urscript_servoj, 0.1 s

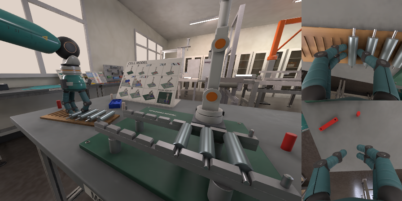R joints 94 130 -56 132 120 -89 60, 301 -402 192, 0 0 -100, 86 -51 0, 24, tips 0 -21 145, 12 20 146, -12 19 146. L joints 106 67 -87 83 -83 77 -68, 583 276 13, 0 1 -100, -28 -96 -1, 24, tips 0 21 145, 12 -20 147, -12 -20 147. Torso joints 400. Base. Head -2 15. Camera 191 -3 163, 97 -3 -26, -3 -100 0
servoj([1.6410, 2.2664, -0.9829, 2.2974, 2.0860, -1.5472, 1.0527]) # right
rq_move(207) # right
set_thumb([0.000, -0.021, 0.145]) # right
set_index([0.012, 0.020, 0.146]) # right
set_middle([-0.012, 0.019, 0.146]) # right
servoj([1.8468, 1.1621, -1.5222, 1.4402, -1.4403, 1.3366, -1.1839]) # left
rq_move(207) # left
set_thumb([0.000, 0.021, 0.145]) # left
set_index([0.012, -0.020, 0.147]) # left
set_middle([-0.012, -0.020, 0.147]) # left
set_torso([0.400])
set_base([0.000, 0.000, 0.0000])
set_head([-0.0318, 0.2603])

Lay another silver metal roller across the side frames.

servoj([1.6405, 2.2643, -0.9822, 2.2965, 2.0854, -1.5479, 1.0540]) # right
rq_move(206) # right
set_middle([-0.012, 0.020, 0.146]) # right
servoj([1.8436, 1.1584, -1.5221, 1.4377, -1.4420, 1.3319, -1.1837]) # left
rq_move(221) # left
set_thumb([0.000, 0.018, 0.145]) # left
set_index([0.012, -0.016, 0.146]) # left
set_middle([-0.012, -0.015, 0.146]) # left
